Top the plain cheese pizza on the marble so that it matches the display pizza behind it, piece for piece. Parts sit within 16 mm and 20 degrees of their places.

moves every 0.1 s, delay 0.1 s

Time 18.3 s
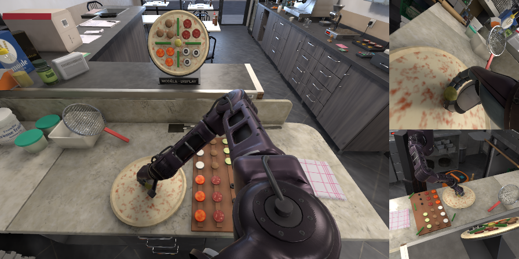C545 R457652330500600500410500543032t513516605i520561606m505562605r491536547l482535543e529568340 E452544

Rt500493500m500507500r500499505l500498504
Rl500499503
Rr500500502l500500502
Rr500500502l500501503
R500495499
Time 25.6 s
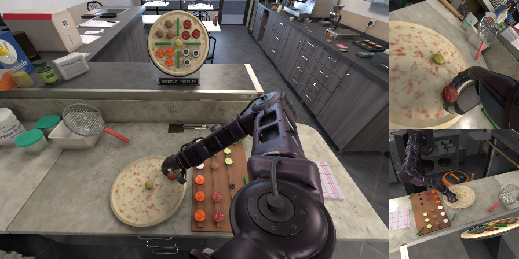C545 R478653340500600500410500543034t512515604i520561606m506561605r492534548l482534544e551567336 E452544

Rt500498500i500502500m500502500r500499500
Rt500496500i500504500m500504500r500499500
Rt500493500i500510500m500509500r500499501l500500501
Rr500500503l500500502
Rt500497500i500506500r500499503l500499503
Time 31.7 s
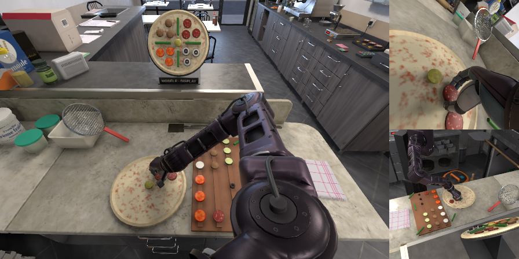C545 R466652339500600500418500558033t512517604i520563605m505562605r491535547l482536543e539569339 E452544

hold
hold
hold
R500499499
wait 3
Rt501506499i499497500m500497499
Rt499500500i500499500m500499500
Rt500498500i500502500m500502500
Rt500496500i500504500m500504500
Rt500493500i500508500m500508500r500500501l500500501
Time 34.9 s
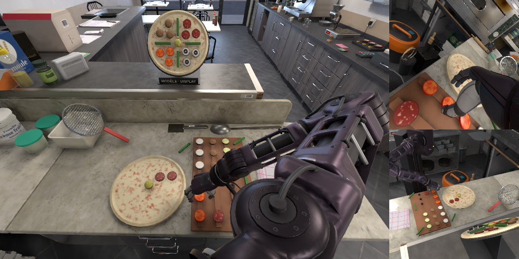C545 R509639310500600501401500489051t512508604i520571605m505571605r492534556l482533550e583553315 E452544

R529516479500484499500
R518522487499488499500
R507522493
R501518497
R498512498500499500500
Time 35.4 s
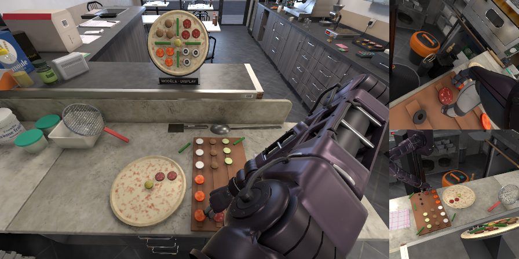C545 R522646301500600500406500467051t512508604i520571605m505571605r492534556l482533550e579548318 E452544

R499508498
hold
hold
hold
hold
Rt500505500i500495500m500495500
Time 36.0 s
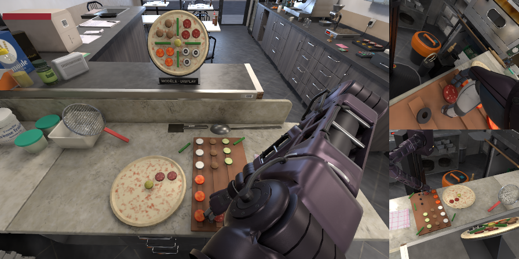C545 R522650301500600500406500466051t512508604i520571605m505571605r492534556l482533550e578551320 E452544

Rt500512500i500488500m500488500
Rt500512500i500488500m500488500
Rt501504500i500499500m500499500
Rt501507499i499499500m500499499r500500498l500500499
Rt501513498i499497499m500497498l501500498
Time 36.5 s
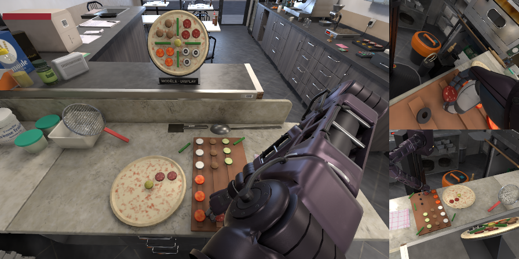C545 R522650301500600500406500466036t512515605i520563606m505564606r492534556l482533550e578551320 E452544

R498499498t501511498i499494499m500495498r500500497
R498492498t500511498i499492499m500493499l501501498
R498483499m500493499r500500498l501500498
R495480502t500511498r500500498
R491482505500500500500r500500498l500500498
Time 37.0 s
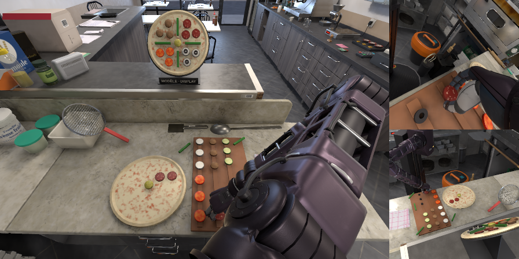C545 R522646301500600500406500466033t512517604i520562606m505563605r492534552l483533547e579548319 E452544

R491488504e499491500
Rr500500498l500500498
hold
hold
Ri500494499r500501498l500501499
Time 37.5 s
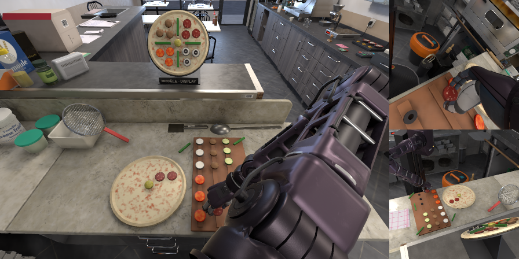C545 R520642303500600500406500466033t512516605i520562606m505563605r492534550l482533544e578544319 E452544

hold
R496500500
R489499507
R480497515
R469496525r500501499l500501499
R461496534
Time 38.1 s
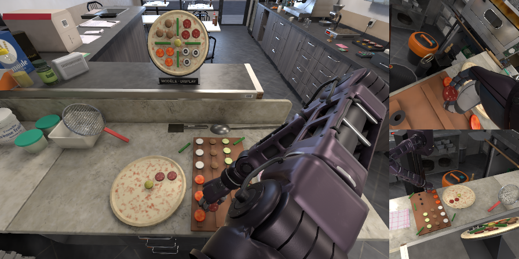C545 R515641308500600500406500466033t512516605i521562606m505563605r492535548l482534544e578545320 E452544

R457497538
R456498539
R456499539
R456500539
R456500539
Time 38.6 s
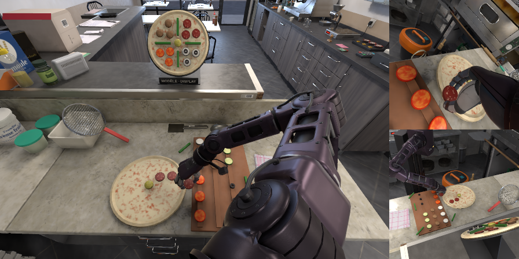C545 R494640327500600499406500466033t512516605i521562606m505563605r492535547l482535543e570559326 E452544

R456500539
R457501538
R459503537
R466511531
R475518523
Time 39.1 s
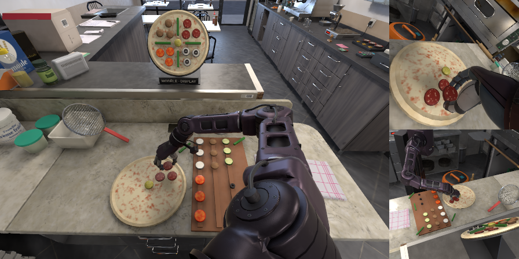C545 R472641346500600499406499466033t512516605i521562606m505563605r492535547l482535543e553575333 E452544

R486522512
R495520504
R500516499
R501511499
R500506499
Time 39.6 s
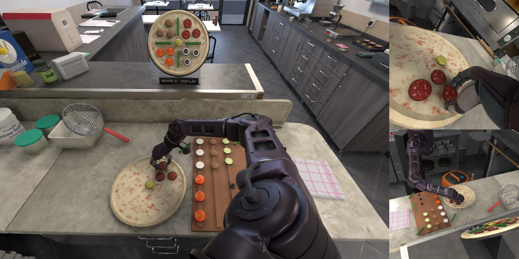C545 R467651351500600500406500466033t512516605i521562606m505563605r492535547l482535543e543583333 E452544

R500502499
hold
hold
Rt501510498i499495499m500495499
Rt500504500i500498500m500498500
Rt500499500i500501500m500501500
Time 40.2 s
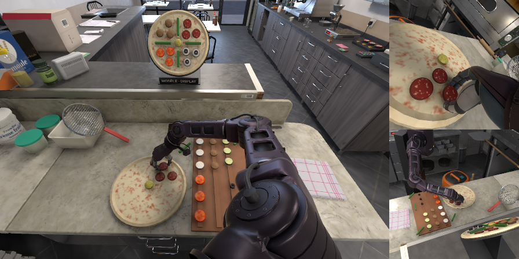C545 R468652351500600500406500466034t512516604i520562605m505563605r492535547l482535543e543584333 E452544

Rt500497500i500503500m500503500
Rt500495500i500505500m500505500
Rt500492500i500509500m500508500r500498502l500499501
Rt500494500i500506500m500505500r500499505l500498504
Rl500499503
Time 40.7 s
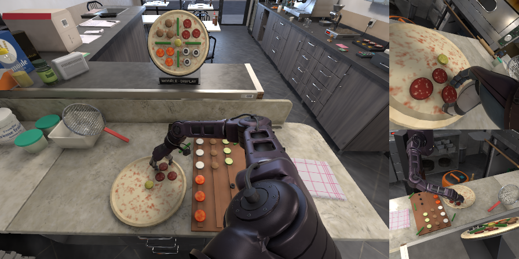C545 R468652351500600500406500466047t512510605i521569606m505570606r492534548l482534543e543584333 E452544

R500498499r500500503l500500504
R500489499t501499500i499500500r500500502l501500503
R502478499l501499503
R514471498r500500502
R529471498
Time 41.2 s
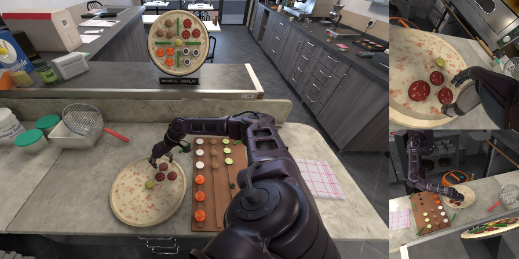C545 R468646351500600500406500466050t513508605i520571606m505571606r492534553l482533549e545581333 E452544

R544479498r500500502l500500501
R551490498
R553497498
R553499498
R553500499
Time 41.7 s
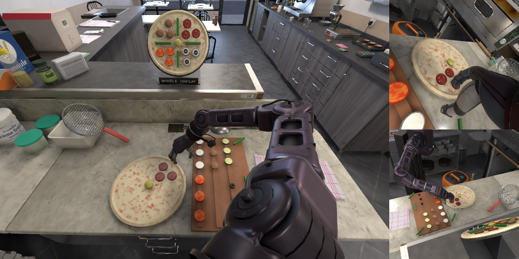C545 R492639351499600500406500466050t513508605i520571606m505571606r492534555l482533550e562569330 E452544

R553500499
R552502499
R548504499
R538511499500500499500
R525517499
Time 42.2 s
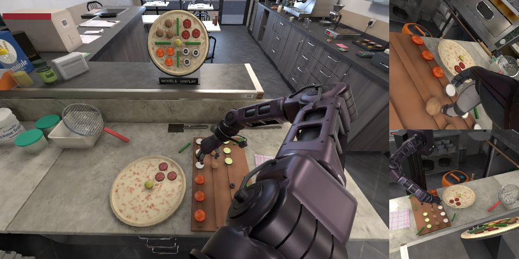C545 R518640351499600500406500466050t513508605i520571606m505571606r492534555l482533550e572555325 E452544

R511519499
R503516499
R499513499
R499510499
R499505499
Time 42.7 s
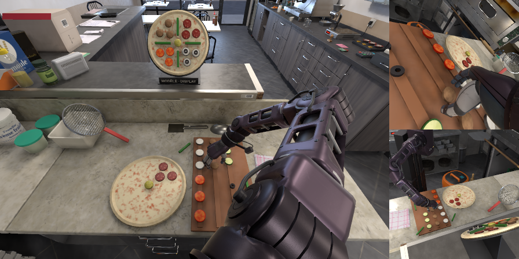C545 R522649351500600500406500466050t513508605i520571606m505571606r492534555l482533550e572557325 E452544

hold
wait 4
R498499500
hold
hold
R499500499
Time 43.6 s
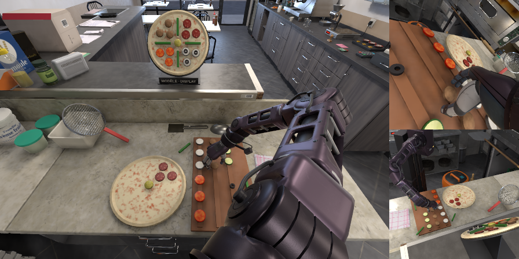C545 R522649351500600500406500466050t513508605i520571606m505571606r492534555l482533550e572558325 E452544

hold
Rt500504500i500496500m500495500
Rt500512500i500489500m500488500
Ri500489500m500487500
Rt500511500i500489500m500492500
Rt500504500m500495500
Rt500503499i500498499m500498499
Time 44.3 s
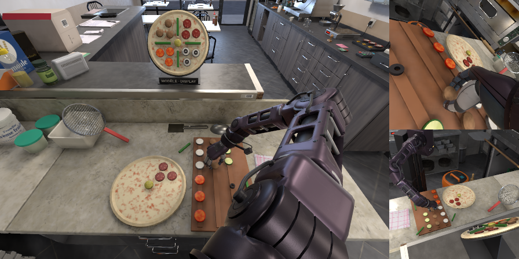C545 R522649351500600500406500466030t513517605i520560606m505560606r492534555l482533550e572558325 E452544

Rt500508498i500497499m500496498r500500498l500500499
Rt501513496i499495498m500495497l500500498
R499499499t501512497r500500497l501500498
R499491499t501513497i499493498m500493498l501500498
R498482499r499500498l501500498
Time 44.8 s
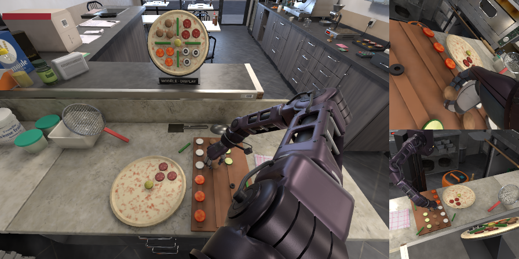C545 R522649351500600500406500466029t513518604i520560605m505559605r492534553l483533548e572558325 E452544

R494478498r499500498l500500498
R489481497r500500498l500500498
R490488498
Rr500500498l500500498
hold
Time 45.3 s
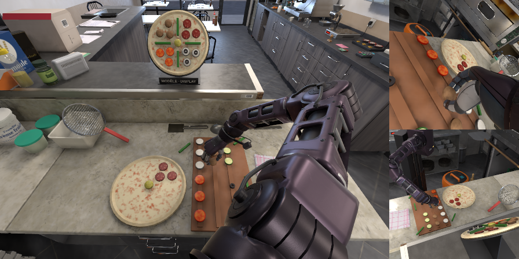C545 R519641350500600500406500466028t513518604i520559605m505558605r492534550l482533545e573553324 E452544

hold
Rr500501498l500501499
R493499498
R481499497
R466499495
R452499492
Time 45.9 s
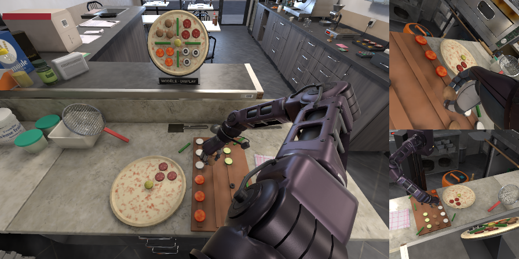C545 R516641350500600500406500466028t513518604i520559605m505558605r492535548l482534543e572554325 E452544

R443499491
R440499491r500501499l500501499e477529512
R440499491
R440498490
R441499490
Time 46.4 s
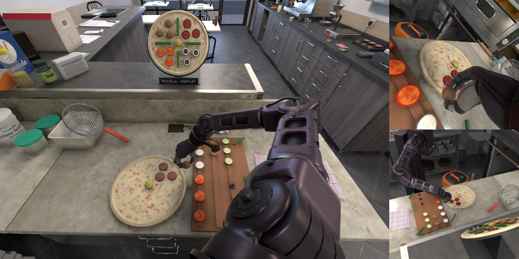C545 R489641346500600500406500466028t513518604i520559605m505558605r492535547l482535543e563568330 E452544

R441499490
R441500490
R442501490
R447505491
R458513493
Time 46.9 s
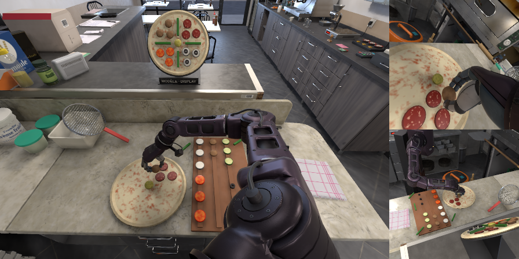C545 R459641341501600500406501466028t513518604i520559605m505558605r492535547l482535542e542581334 E452544

R471520494
R487521496
R497518498
R501513499
R500509499
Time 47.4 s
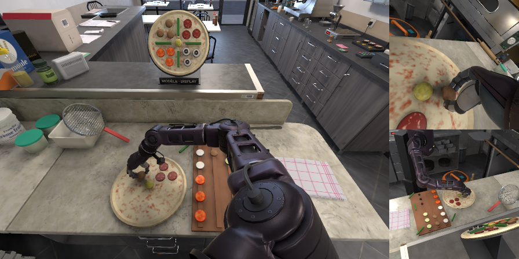C545 R447650339501600500406501466028t513518604i520559605m505558605r492535547l482535542e530588333 E452544

hold
hold
hold
Rt501507499i499496499m500497499
Rt500501500i500499500m500499500
